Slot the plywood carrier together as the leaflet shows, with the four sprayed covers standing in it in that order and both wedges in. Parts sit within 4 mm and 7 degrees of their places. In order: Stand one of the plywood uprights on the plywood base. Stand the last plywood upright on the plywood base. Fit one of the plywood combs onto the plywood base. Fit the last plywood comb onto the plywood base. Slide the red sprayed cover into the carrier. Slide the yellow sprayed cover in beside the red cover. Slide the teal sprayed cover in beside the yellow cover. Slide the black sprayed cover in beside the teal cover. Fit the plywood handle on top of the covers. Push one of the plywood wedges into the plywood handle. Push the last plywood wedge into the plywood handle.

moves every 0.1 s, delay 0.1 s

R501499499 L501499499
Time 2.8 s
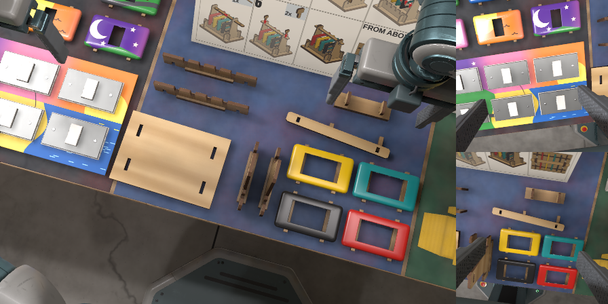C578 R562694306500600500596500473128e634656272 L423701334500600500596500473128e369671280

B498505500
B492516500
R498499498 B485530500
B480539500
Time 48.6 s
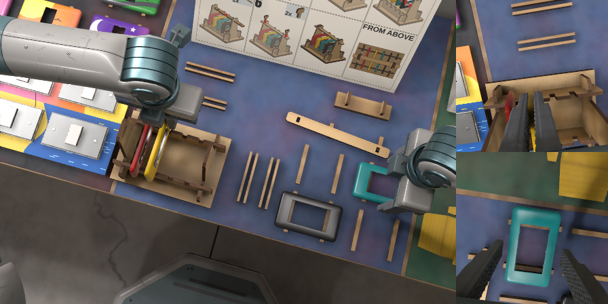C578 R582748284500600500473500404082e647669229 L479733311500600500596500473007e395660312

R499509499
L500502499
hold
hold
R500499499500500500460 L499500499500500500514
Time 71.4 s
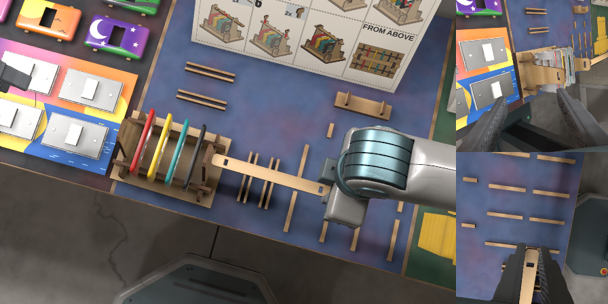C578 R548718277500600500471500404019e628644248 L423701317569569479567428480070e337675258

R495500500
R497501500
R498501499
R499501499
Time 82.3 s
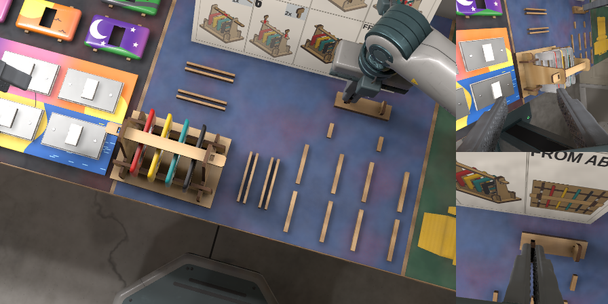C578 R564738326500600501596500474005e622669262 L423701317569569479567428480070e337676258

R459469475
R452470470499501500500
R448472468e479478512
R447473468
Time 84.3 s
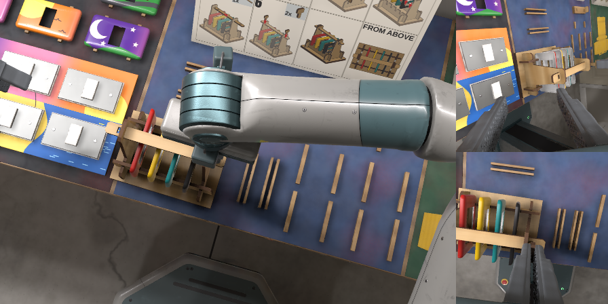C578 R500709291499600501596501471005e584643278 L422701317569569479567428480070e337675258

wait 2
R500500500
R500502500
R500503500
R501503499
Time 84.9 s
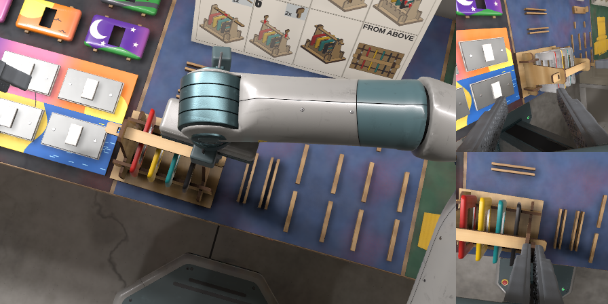C578 R499710291499600500596501471005e584643278 L422701317569569479567428480070e337675258

R501503499
R501503499
R501503499
hold
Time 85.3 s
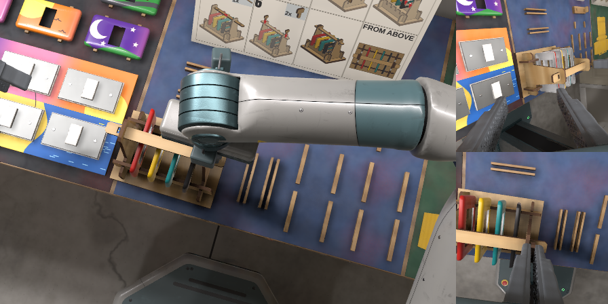C578 R499711291499600501596501471005e584644279 L422701317569569479567428480070e337675258

R500502499
R500503499
R499503499
R499503499
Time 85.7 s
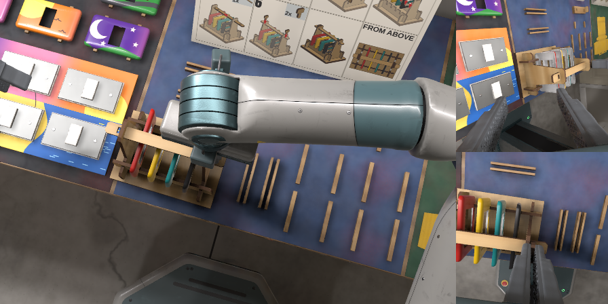C578 R499712291499600501596501471005e584645279 L422701317569569479567428480070e337675258

hold
R500501499500500500515
hold
hold
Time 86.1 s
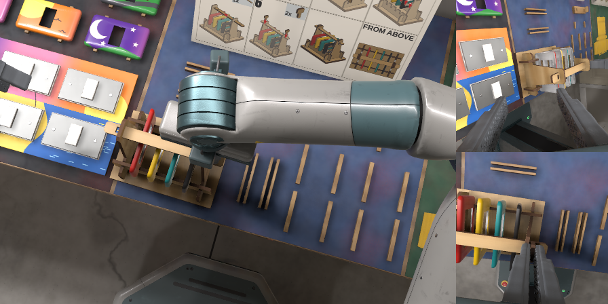C578 R499714292499600501596501471020e584645279 L422701317569569479567428480070e337675258

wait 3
R501492498
R502486499
R510483502
R521487506500500500506
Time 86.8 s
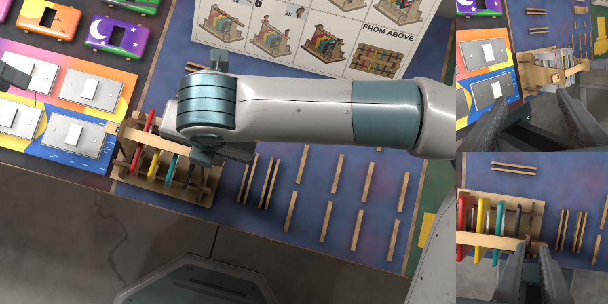C578 R499712292499600500596501471020e584644279 L422701317569569479567428480070e337675258

R537498512e531504489
R550510516
R557518519500499500500
R559520520
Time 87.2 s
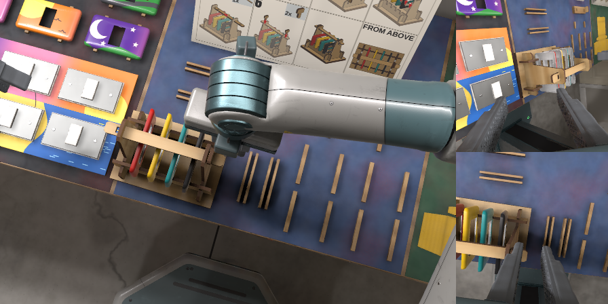C578 R512711296499600500596501471026e598647274 L423701317569569479567428480070e337675258

R559520520
R559521521
R559521521e537519480
R559521521
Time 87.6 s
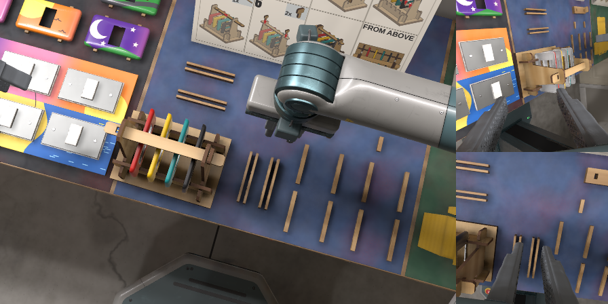C578 R531718303499600500596501472026e609654269 L423701317569569480567428480070e337675258

R559520521
R559520521500499499500
R560520521
R559520521
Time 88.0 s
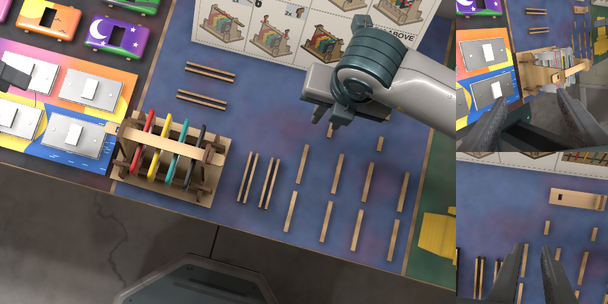C578 R552725311499600500596501472026e621661261 L423701317569569480567428480070e337675258

R556520519501500499500
R550518517e515512487
R541515514e510508491
R533510511
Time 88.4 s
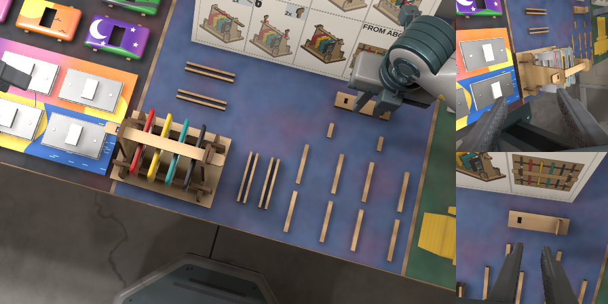C578 R572733318499600500596501473026e629667255 L423701317569569479567428480070e337675258

R523507507
R516505504
hold
hold
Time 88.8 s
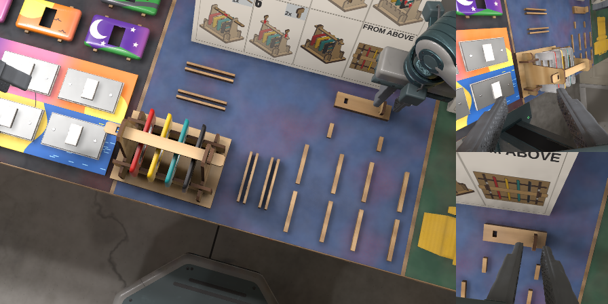C578 R581736322499600500596500473026e631668252 L422701317569569479567428480070e337675258

hold
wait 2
R501503500
R501508500
R500516499
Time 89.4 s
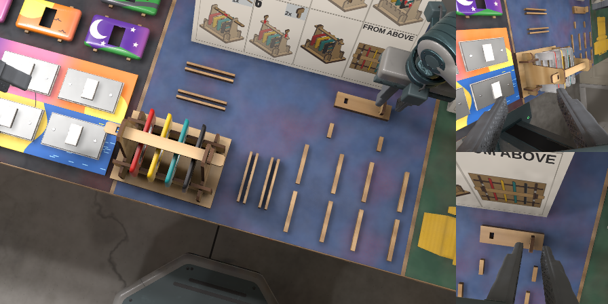C578 R582737322500600500596500473026e632669252 L422701317569569479567428480070e337675258

R500520499
R501519499
R501514499
R501507499
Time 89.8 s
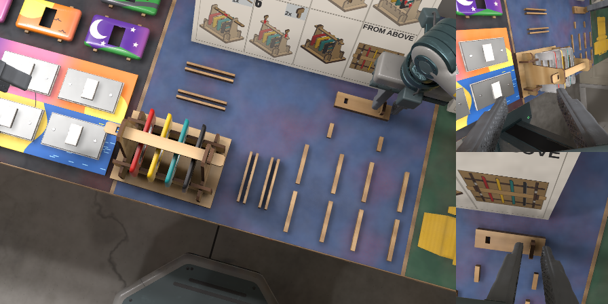C578 R582743322500600500596500473026e632672253 L423701317569569479567428480070e337675258

R501502499500500500474
R501500499
hold
hold
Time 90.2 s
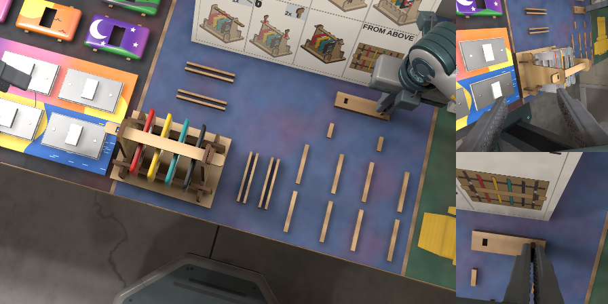C578 R582745322500600500596500473005e632673253 L422701317569569479567428480070e337675258

R501499499
R501494499
R500486498
R497475498
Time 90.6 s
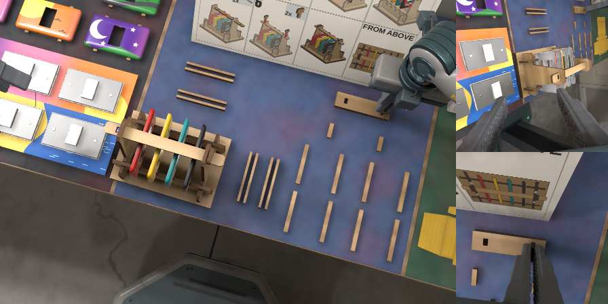C578 R582744322500600500596500473005e632673253 L422701317569569479567428480070e337675258

R492467497
R478464495
R464466492e484480514
R451468490e479479518
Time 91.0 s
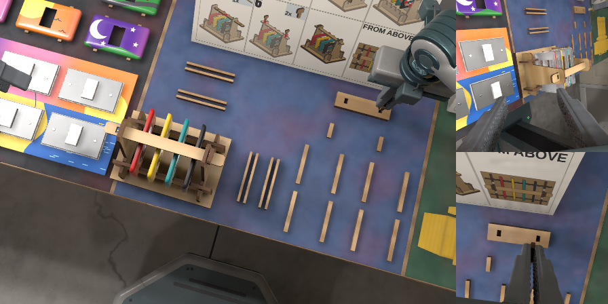C578 R577733321500600500596500473005e631668253 L423701317569569479567428480070e337675258

R444470489e474478521
R441471489500501501500
R440471489
R440471488
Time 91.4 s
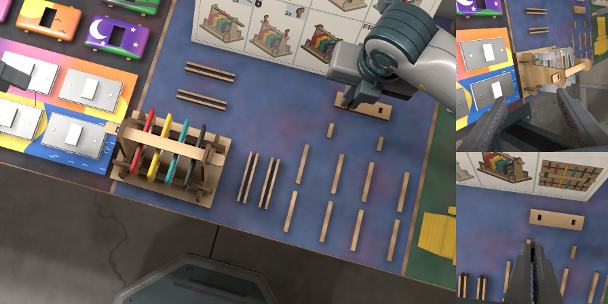C578 R557723318500600500596500472005e622660260 L422701317569569479567428480070e337675258

R439471487
R439472487
R440472488
R440472489500501501500e456477519
